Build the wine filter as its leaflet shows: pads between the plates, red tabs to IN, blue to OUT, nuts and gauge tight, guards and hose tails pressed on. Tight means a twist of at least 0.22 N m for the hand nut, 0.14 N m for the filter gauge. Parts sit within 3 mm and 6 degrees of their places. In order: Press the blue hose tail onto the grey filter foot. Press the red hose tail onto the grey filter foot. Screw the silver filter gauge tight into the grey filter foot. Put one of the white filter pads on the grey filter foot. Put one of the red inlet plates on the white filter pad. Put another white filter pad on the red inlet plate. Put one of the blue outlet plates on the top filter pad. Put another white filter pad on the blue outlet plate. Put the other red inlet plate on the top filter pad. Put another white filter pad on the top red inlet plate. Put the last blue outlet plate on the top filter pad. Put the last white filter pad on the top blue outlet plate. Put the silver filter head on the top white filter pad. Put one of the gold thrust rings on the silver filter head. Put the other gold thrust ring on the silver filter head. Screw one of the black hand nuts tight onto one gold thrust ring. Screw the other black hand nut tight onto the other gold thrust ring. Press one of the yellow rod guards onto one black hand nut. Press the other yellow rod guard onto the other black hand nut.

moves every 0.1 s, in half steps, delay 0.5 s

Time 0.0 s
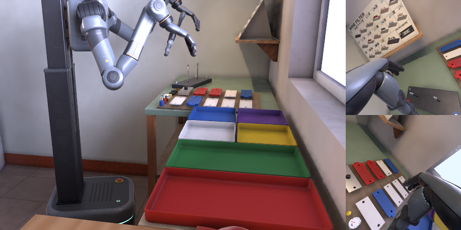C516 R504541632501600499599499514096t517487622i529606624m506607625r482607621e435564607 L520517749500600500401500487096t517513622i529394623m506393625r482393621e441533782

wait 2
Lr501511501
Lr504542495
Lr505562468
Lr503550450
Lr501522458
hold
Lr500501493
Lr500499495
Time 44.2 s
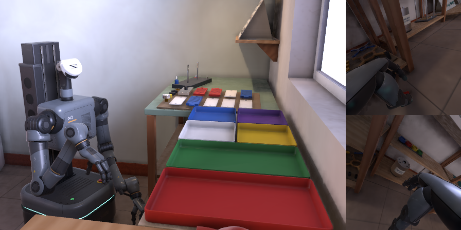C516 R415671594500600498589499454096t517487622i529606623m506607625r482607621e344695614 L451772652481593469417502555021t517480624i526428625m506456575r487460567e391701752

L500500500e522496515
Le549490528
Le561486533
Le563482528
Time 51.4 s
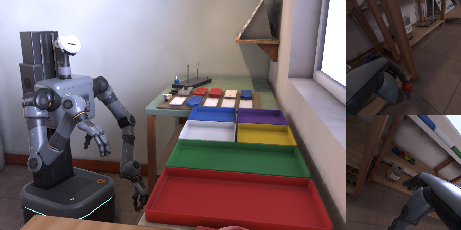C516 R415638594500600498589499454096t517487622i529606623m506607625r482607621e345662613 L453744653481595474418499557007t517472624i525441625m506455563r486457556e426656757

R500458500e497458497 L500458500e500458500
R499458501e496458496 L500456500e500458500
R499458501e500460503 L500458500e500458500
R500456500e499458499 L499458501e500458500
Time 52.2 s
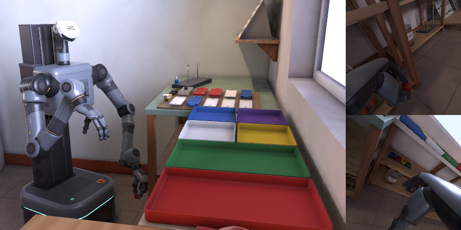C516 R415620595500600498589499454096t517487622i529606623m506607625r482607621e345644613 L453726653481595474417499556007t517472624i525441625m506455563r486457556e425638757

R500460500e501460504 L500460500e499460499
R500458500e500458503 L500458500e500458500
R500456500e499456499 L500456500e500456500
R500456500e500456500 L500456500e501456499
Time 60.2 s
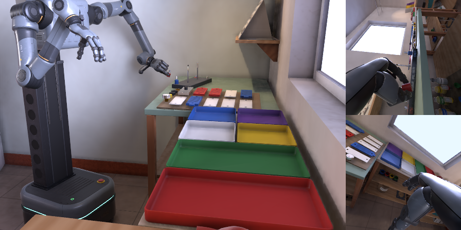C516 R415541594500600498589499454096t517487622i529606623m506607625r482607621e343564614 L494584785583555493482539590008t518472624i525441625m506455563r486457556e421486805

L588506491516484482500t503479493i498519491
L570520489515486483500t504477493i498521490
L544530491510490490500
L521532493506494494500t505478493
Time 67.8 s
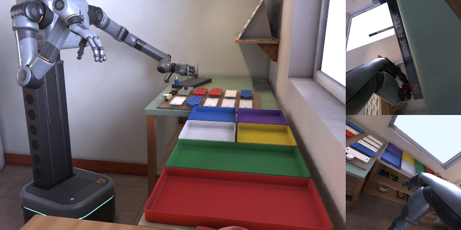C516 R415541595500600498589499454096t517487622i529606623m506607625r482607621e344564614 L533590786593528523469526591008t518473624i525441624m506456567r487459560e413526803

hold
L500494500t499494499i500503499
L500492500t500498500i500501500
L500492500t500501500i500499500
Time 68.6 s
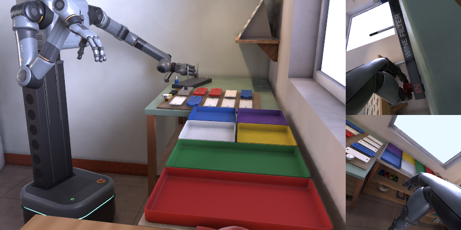C516 R415541595500600498589499454096t517487622i529606623m506607625r482607621e344564614 L534588786593528523469527591010t519475625i525440625m506456568r487459561e414524804

L482462501500500500500t499506499i501490500m500500503r500501503
L466470494497500497500t499503499m500500505r500501504
L448480483492500494500t499500499r500501504
L434476460485498490500m500500503
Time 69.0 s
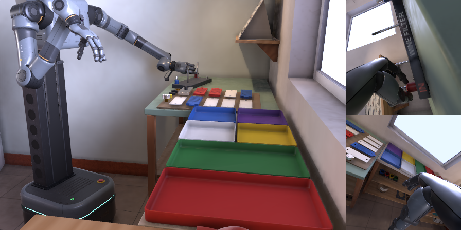C516 R415541594500600498589499454096t517487622i529606623m506607625r482607621e343564614 L533585786593528523469527591013t519477625i525438625m506456568r487459561e414520805

L432466440479496487500t499499500r500500502
L434454430475492485500m500500501e422538508
L441448426471488484500e418556498
L451446434471484487500
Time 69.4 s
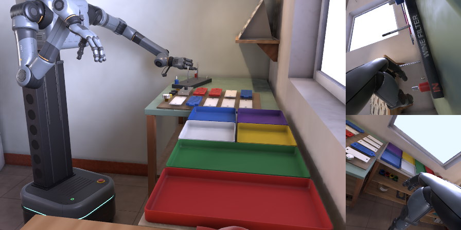C516 R415541594500600498589499454096t517487622i529606623m506607625r482607621e343564614 L526578784594527523470530591022t518481624i526429625m506456573r487460565e408515809

L462450440470480492500
L470458443470478498500
L477466444470478504500
L484478446473480512500
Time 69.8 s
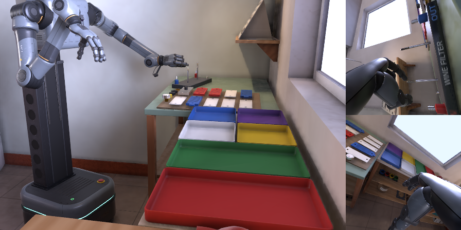C516 R415541594500600498589499454096t517487622i529606623m506607625r482607621e344564614 L512569770595522524468548582021t517480624i526428625m506456574r487460567e392521811

L490490446477480519500
L491502445482484525500
L493512440484490529500
L492522439486494532500
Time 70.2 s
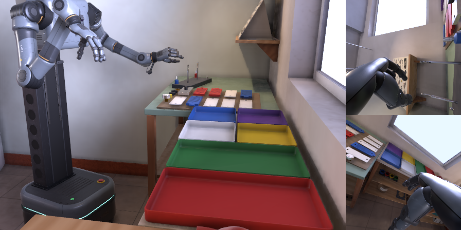C516 R415541595500600498589499454096t517487622i529606623m506607625r482607621e344564614 L505559757589529535455566561021t517480624i526428625m506456574r487460567e378539803

L490530438489498535500t500502500i500497500
L486532436493502537500t500503500
L483532433495506538500t500502500
L479532432496510537500t500506500i501495500
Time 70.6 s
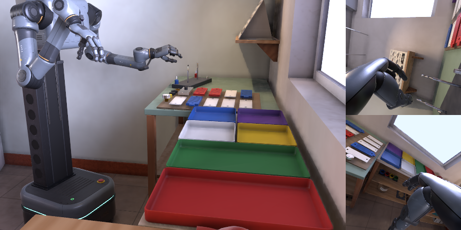C516 R415541594500600498589499454096t517487622i529606623m506607625r482607621e344564614 L504560746579548538439564547021t517480624i526428625m506456574r487460567e374556786

L475530430498514535500t500502500i500498500
L473530429498518535500t500506500i501494500
L472528430498520532500t500502500i500498500
L468524428499522531500t500507500i501494500e545496495
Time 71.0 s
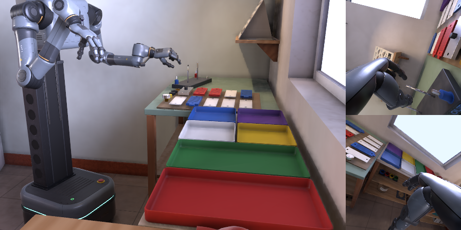C516 R415541595500600498589499454096t517487622i529606623m506607625r482607621e344564614 L500567732564569533424548544025t517482624i526425625m506456574r487460567e383557785

L464518427499524531500t500502500i500499500e547494494
L462514428499526528500t500506500i501494500e544496488
L461512430499526525500t500502500i500498500e540500487
L458510432498528524500t500507500i501493500
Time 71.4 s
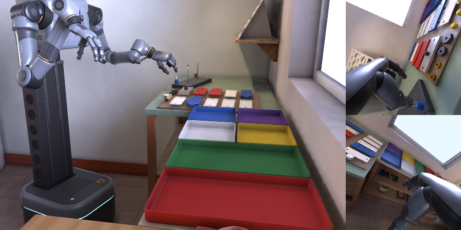C516 R415541594500600498589499454096t517487622i529606623m506607625r482607621e344564614 L494574717548584526421529553032t517487624i527420625m506456574r487460567e392558784

L452508435498530524500t500503500i500497500
L449504438499530523500t500508500i501493500
L449500441498532521500t500504500i500496500
L449498446498532521500t500508500i501492500
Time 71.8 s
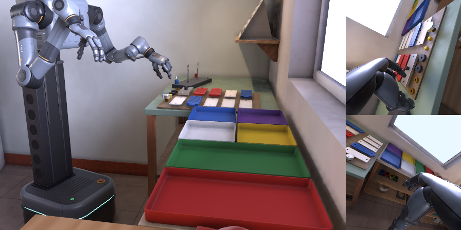C516 R415541594500600498589499454096t517487622i529606623m506607625r482607621e344564614 L484578699532593517429512570040t517492624i527415625m506456574r487460567e402557782

L447498451498532518500t500511499i501491500
L447494453497534517500t500512498i501489499
L446492458497534517500i501492498
L444490459498534516500
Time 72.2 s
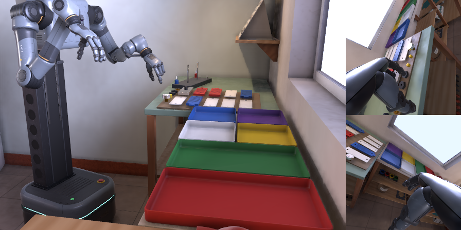C516 R415541594500600498589499454096t517487622i529606623m506607625r482607621e344564614 L474579687522597511444503583051t516499624i528409625m506456574r487460567e409557779

L443490460497534514500
L443486463495534513500
L446484469495534513500
L455484476496528510500
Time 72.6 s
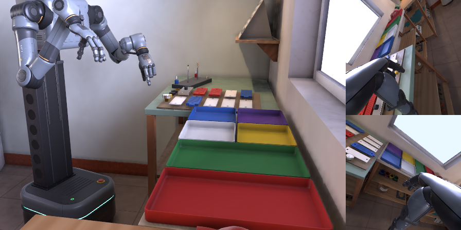C516 R415541594500600498589499454096t517487622i529606623m506607625r482607621e344564614 L462579677511599506466498594069t516511622i529396624m506456574r487460567e414556776

L466490485496520507500
L480494494498510504500
L493498498
hold
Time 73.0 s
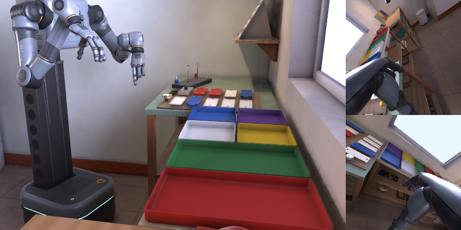C516 R415541594500600498589499454096t517487622i529606623m506607625r482607621e344564614 L449576669503600502491498600069t516513622i529399625m506456574r487460567e419555773

hold
hold
B508500500
B521500500
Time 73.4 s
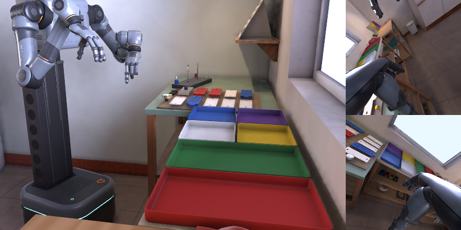C516 R415541594500600498589499454096t517487622i529606623m506607625r482607621e344564614 L444574667500600501500499600069t516513622i529399625m506456574r487460567e420555772

B535500500
B546500499
B555500499
B559500499
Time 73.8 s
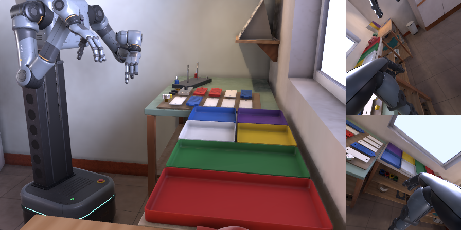C516 R416540594501600498589498454096t517487622i529606623m506607625r482607621e345564614 L445574667500600500500500600069t516513622i529399625m506456574r487460567e421555771

B560500499
B557500499
B550500499
B539500499
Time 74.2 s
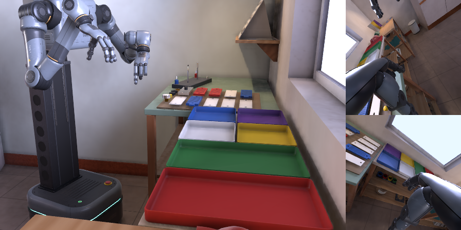C516 R435541584500600498589499454096t517487622i529606623m506607625r482607621e361564605 L464574657500600501500499600069t516513622i529399625m506456574r487460567e437555763

B526500500
B512500500
hold
hold
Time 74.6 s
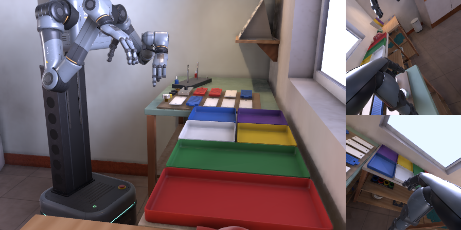C516 R454541573500600498589499454096t517487622i529606623m506607625r482607621e382564594 L483574646499600501500499600069t516513622i529399625m506456574r487460567e459555751

hold
hold
hold
hold
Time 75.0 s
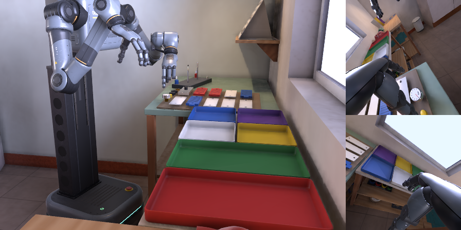C516 R460541570500600498588499453096t517487622i529606623m506607625r482607621e388564590 L489574643499600501501499600069t516513622i529399625m506456574r487460567e465555748

hold
hold
Lm500500504
Lm500498519
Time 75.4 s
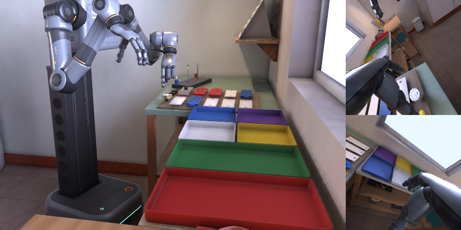C516 R460541570500600498588499453096t517487622i529606623m506607625r482607621e388564591 L489574643500600501501499600069t516513622i529399625m506456574r487460567e465555748

Lm500478540
Lm500452543
Lm500442527
Lm500466508
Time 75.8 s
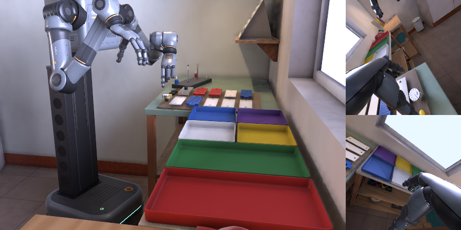C516 R459541570500600498588499453096t517487622i529606623m506607625r482607621e388564591 L489574643500600501500499600069t516513622i529399625m506456576r487460567e465555748

Lm500481500
hold
L500502500
L498518504
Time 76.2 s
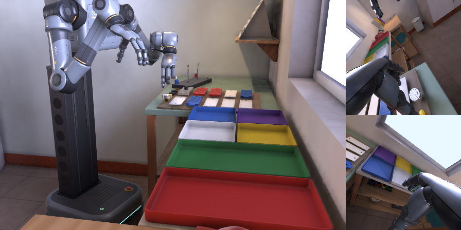C516 R459541570500600498589499453096t517487622i529606623m506607625r482607621e388564591 L489574643500600501500499600091t516513622i529399625m506412625r487460567e465555748

L496536507
L496544507500504500500
L497542506500506500500t501498501i500498500m500502500
L498532504501508499500t501497501i500499500m500501500
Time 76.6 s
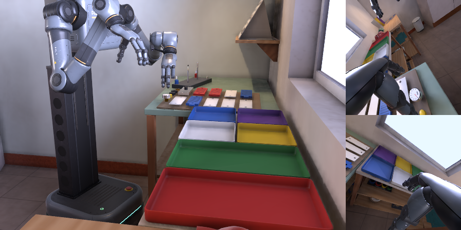C516 R459541570500600498589499453096t517487622i529606623m506607625r482607621e388564591 L489574643500600501500499600096t516513622i529399625m506394625r487460567e465555748

L500516500503512500500t500499500i500501500
L502500496503514500500t500495501i500505500m500504500
L503488494500514500500t500491501i499507500m500507500
L503486497500510500500t500487501i499510500m500511500
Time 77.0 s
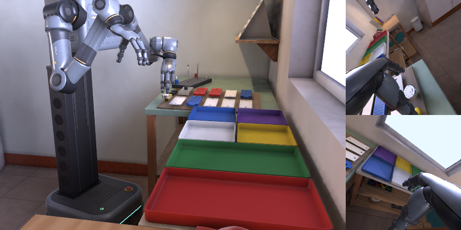C516 R459541570500600498588499453096t517487622i529606623m506607625r482607621e388564591 L488583645500600501503499600096t517512622i529398625m506394625r487460567e462555750

L501490499500508500500i500505500m500511500
L500492500500506500500i499508500m500512500
L500494500500504500500i499511500m500512500
L499494501499502501500t500497498i499511500m500511500
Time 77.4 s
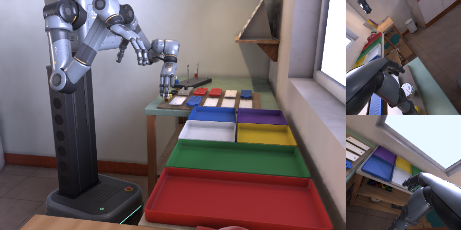C516 R459541570500600498588499453096t517487622i529606623m506607625r482607621e388564591 L488584644500600502512498599090t517507623i528403625m506398625r487460567e465554749

L497496503497502500500t500492500i500504500m500505500
L497498503497500500500t500498500
Lt500490500i500505499m500506499r500500498
Lt500497500i500502500m500502500r500500501
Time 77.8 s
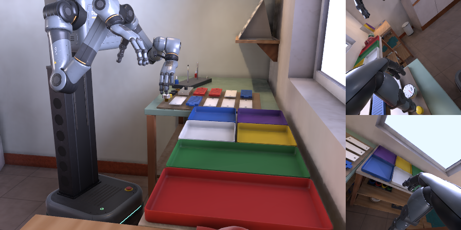C516 R459541570500600498588499453096t517487622i529606623m506607625r482607621e388564591 L489582644500600502517498599066t517496624i527414625m506414625r487460567e467553749

Lt500496500r500500501
L500502500m500498500r500500501
L501510501
L503520500
